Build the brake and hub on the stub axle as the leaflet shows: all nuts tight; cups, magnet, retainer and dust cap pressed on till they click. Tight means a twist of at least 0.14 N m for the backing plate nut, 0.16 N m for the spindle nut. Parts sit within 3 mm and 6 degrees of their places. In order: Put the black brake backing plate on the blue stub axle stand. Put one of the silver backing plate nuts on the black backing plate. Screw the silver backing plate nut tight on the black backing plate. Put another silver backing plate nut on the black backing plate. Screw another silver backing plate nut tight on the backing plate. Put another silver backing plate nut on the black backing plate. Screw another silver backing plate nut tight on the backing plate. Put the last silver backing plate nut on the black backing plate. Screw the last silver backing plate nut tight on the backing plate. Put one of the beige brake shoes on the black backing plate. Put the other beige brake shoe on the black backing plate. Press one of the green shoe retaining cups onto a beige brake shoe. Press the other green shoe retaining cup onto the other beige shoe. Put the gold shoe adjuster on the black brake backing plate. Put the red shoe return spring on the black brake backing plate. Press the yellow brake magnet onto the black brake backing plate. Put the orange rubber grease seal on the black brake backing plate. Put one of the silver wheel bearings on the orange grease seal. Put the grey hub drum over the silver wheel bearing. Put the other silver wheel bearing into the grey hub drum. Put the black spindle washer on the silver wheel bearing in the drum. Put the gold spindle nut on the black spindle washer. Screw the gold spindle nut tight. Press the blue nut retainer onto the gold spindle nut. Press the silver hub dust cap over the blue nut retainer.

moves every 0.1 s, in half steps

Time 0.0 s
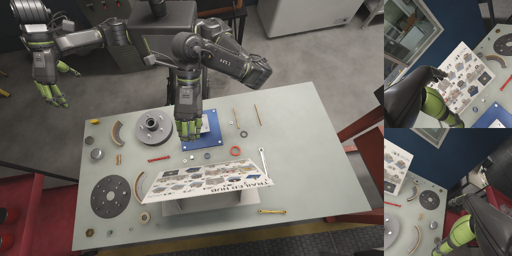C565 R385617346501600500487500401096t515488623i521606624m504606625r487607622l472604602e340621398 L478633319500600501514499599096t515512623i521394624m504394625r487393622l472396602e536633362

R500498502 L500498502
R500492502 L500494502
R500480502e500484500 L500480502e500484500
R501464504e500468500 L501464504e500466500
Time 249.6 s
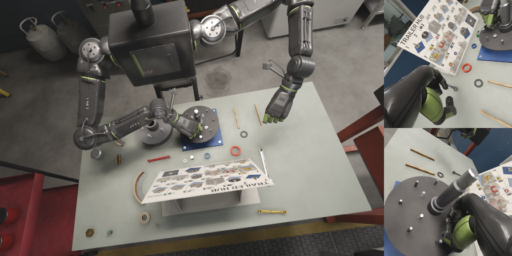C565 R474704341501600503591500458001t518535605i518560606m506543571r490541564l478539558e378662322 L555681344500600500554500584008t518470606i518437608m507457574r490460566l478461560e574611434

R500498502500602500500t501508497i501493498m500500497r500500497l501501497
R500498502500604500500t501508496i501492497m500500497r500500497
R500500502500592498500t501506497i501495497m500500499r500500499l500500499
R500500502500552500500t500502499i500499499m500500501r500500501l500499501e554526519
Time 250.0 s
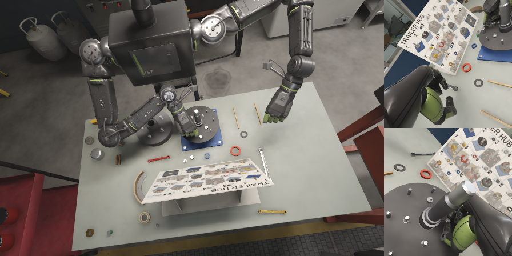C565 R474704341503600502544500410001t517535605i518559607m506543569r490540561l479540555e394675328 L555681344500600500554500584008t518470606i518437608m507457574r490460566l478461560e574611434

R500498502498504500500t500499500i500502500m500500502r500500502
R500498500498454500500t501497500i500503500
R498500498498416502500l500500501
R496498499498400500500t500498500e419436467
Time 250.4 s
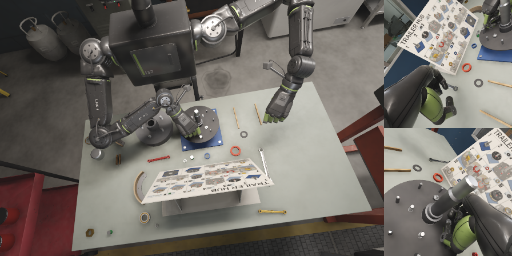C565 R474704341501600502576500435005t518532605i518562607m506543571r490540563l478539557e387670325 L555681344500600500554500584008t518470606i518437608m507457574r490460566l478461560e574611434

R498498502498398500500
R496500499498400500500m500500501
R494500497498412498500t497498501i499501501m500500504r500500503l501500502
R496498498501448496500t499506498i500495498m500500502r500500502l501500501
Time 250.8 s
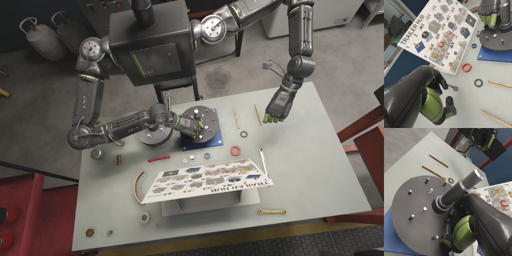C565 R474704341500600502600501496005t517532606i518563607m506543573r490540565l479539558e377655319 L555681344500600500554500584008t518470606i518437608m507457574r490460566l478461560e574611434

R498498500500492498500t501515493i502487493m500501498r500500499l501501499
R498498504502542500500t503522488i504480488m500500497r500500497l501500497
R500496502502580498500t502517491i503486492m500500497r500500497l501500497
R500496502502598498500t502515492i503486493m500500497r500500497l500500498e543566524
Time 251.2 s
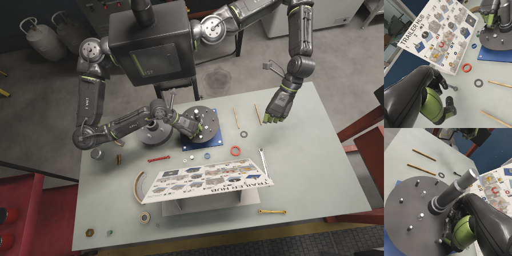C565 R474704341501600503592500460001t517535606i518560607m506543570r490540562l479539556e378660321 L555681344500600500554500584008t518470606i518437608m507457574r490460566l478461560e574611434

R500498502502604498500t502514492i502487493m500500497r500500497l500500498
R500498502502606500500t502512493i502488493m500500497l500500498
R500498502500594500500t502508495i502492495e589554532
R500498502500556500500t500503499i500498499m500500501r500500501l500500501
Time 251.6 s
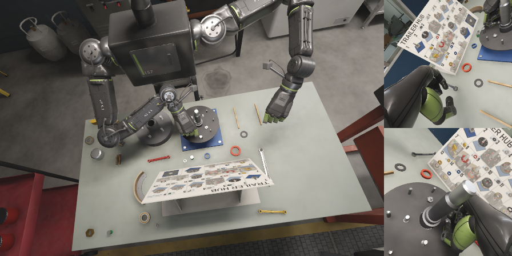C565 R474704341503600501545500411001t517535606i518559607m506543566r490540559l479539554e394674328 L555681344500600500554500584008t518470606i518437608m507457574r490460566l478461560e574611434

R500498500498508500500t500499500i500502500
R500500500498456500500t500497501i500504500m500500502
R498500500498418502500
R498500500498402502500e424436466
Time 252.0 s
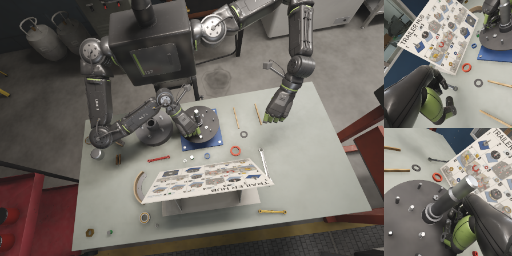C565 R474704341501600502575500434005t517533607i518563607m506543568r490540561l479539555e388670325 L555681344500600500554500584008t518470606i518437608m507457574r490460566l478461560e574611434

R498498500498398500500t500499500
R496498499498398498500
R494500499498408498500t498499500i500498501m500500506r500500505l500500505
R496498498501444496500t500506497i500495498m500500505r500500504l500500504
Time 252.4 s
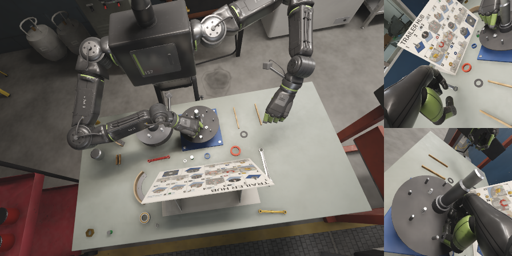C565 R474705341500600502600500495005t517532607i518562608m506543572r490540563l478539558e377655319 L555681344500600500554500584008t518470606i518437608m507457574r490460566l478461560e574611434

R500496500500488498500t502514493i502489494m500500501r500501501l500500501
R498498502502540500500t502520489i503484490m500500497r500500497l501501497e504540515
R500496502502582498500t502516492i503488493
R500496502502600498500t501514493i501489494m500500497r500500497l501501498
